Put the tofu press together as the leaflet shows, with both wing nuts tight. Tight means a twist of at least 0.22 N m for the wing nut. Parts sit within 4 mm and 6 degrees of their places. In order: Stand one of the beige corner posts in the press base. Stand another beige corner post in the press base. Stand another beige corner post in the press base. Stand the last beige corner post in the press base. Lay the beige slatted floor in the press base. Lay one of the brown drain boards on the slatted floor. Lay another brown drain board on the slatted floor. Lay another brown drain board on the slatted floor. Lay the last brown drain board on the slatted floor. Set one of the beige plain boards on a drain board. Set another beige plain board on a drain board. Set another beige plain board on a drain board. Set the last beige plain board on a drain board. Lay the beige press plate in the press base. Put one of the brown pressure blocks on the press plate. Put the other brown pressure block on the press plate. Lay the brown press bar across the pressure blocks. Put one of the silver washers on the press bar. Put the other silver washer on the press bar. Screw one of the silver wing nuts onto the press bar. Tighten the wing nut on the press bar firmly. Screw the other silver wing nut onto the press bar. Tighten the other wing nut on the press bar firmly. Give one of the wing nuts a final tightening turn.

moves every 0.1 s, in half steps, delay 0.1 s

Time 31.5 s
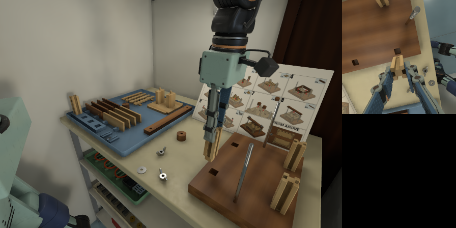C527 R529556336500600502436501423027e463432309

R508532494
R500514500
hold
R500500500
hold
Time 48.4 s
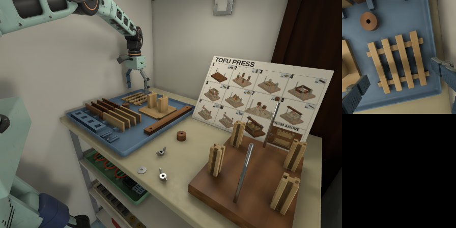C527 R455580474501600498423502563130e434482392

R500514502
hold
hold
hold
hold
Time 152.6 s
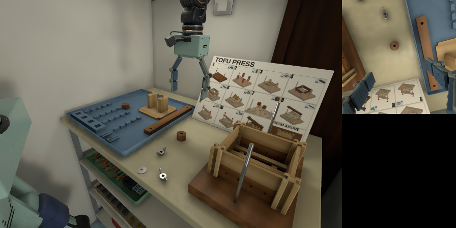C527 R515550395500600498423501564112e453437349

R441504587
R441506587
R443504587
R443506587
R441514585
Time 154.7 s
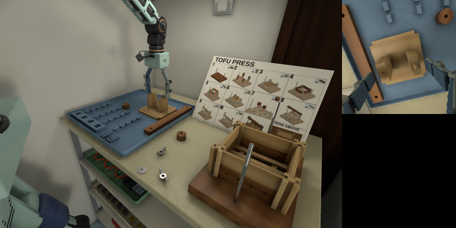C527 R485570439501600499423502564112e443456376

R500516500
R500504500
hold
R498500500502500500468
hold
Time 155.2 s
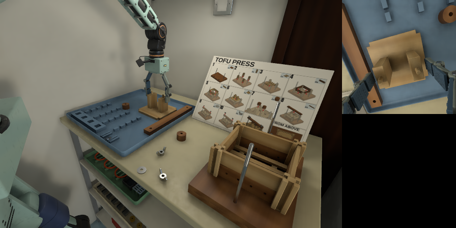C527 R485574439501600499423502564112e444457377

hold
hold
hold
hold
R500496500
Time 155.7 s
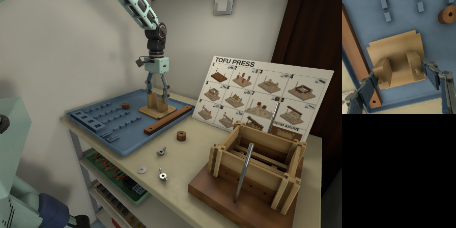C527 R485574439501600499423501564093e444457377

R502482502
R502464502
R500442500
R498434498
R498454498
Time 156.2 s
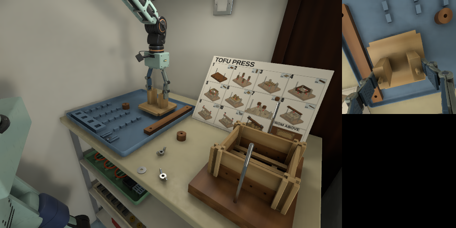C527 R485567439501600500423501564093e443454375

R500484498
hold
R500500500
R500496498500502500500
R509476488500506500500
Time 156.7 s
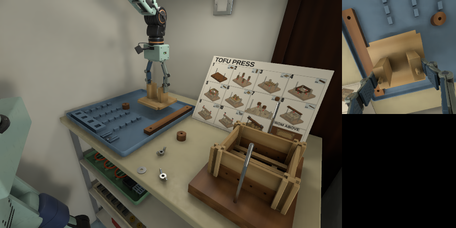C527 R485561439501600499423501564093e442451373

R520454473500510500500
R537446450500518500500
R550454431500528500500
R559466421500534502500
R559476419498534502500
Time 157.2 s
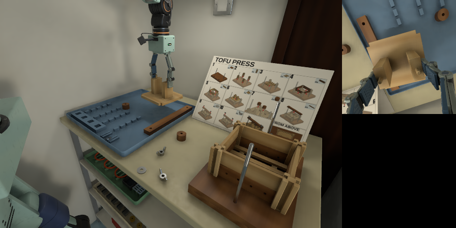C527 R493551429501600500433501575093e443444366

R559482419498534500500e507482474
R559484419498536498500
R557488421500536500500
R554490423500536500500
R552490425498536500500
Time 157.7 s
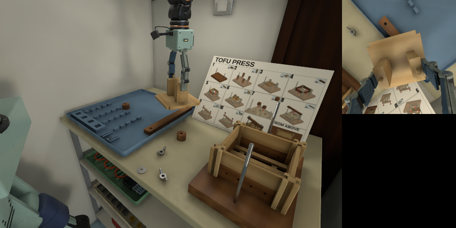C527 R509547406500600499462501593093e446439357

R552488425498536500500
R554488425500534500500
R554486425500536500500
R552486427498536498500
R552490429498536498500
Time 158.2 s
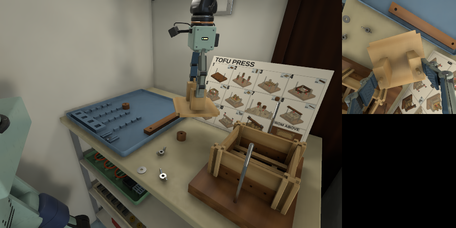C527 R524544386499600499496501600093e451437351

R554490429500536500500
R556490425500534500500
R556490423500534498500
R557490421500536498500
R557492417500536500500
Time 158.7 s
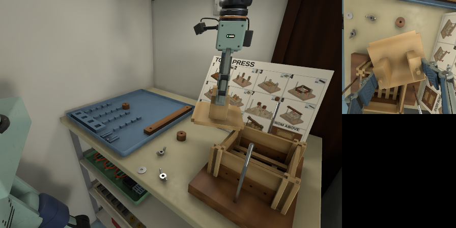C527 R539541365500600499530501595093e459439346

R559496417500534500500
R559500419498532498500
R556504423498530498500
R543516440500522498500
R528524460500514500500
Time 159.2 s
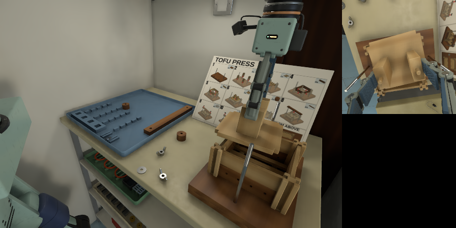C527 R555541343499600499559501581093e470446339

R513518481
R502508496
R498500500500500498500
R498498500
R500498500
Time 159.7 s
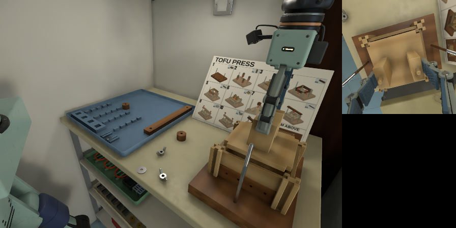C527 R559545337499600499564501577093e474449338

hold
hold
R500500502
R500502502
R500506502e504508508
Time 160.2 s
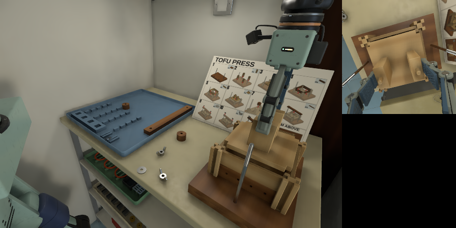C527 R559545337500600499564501577093e474449338

R498510500
R500512500
R500514498
R500524498
R500536498
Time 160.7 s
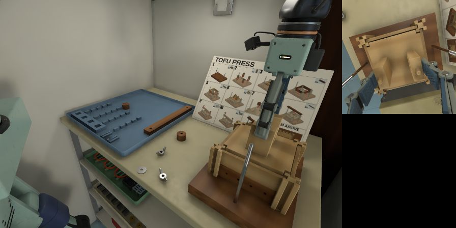C527 R559549337500600499564501577093e475451339

R500544500
R498548502
R500542502
R502532500
R500522498
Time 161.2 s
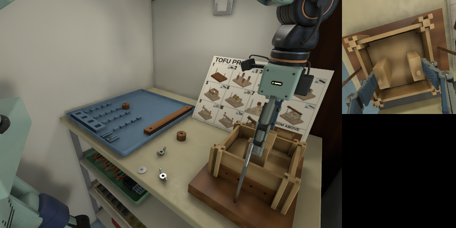C527 R559561337499600499564501577093e478455340

R500510500
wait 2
R500500500
hold
R500502500500500500514
R500502500500500500511
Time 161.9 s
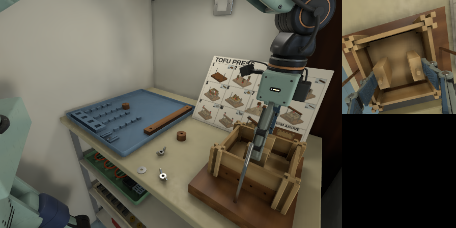C527 R559563337499600499564501577093e479457340

hold
hold
hold
hold
R500470500
R494444504
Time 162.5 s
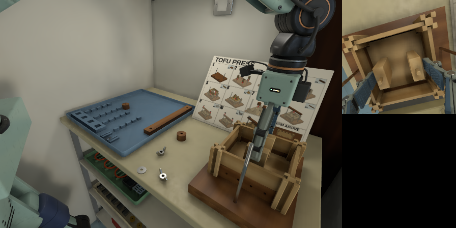C527 R559564337499600499564501577104e479457340

R473448524
R447472549500500502460
R434498564500500502460
R428514568500500500460
R426522570500500500460
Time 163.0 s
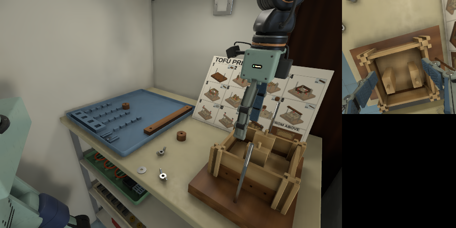C527 R549554347499600499564501577097e469447344

R424524572500500502471
R426526572
R426530574
R428534572e462498538
R432540570e466504540
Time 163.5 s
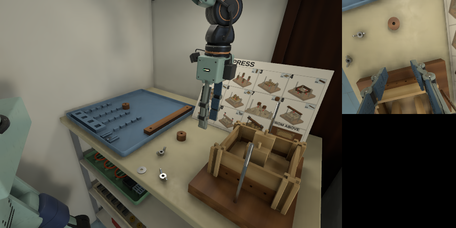C527 R529561366499600499564501577055e457442352

R436550564500498500500
R443556557
R460556538
R481550519
R496532508
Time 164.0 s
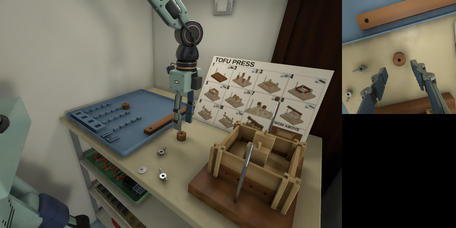C527 R513575382499600499563501577055e451446363

R500514502
hold
hold
R500500500
hold
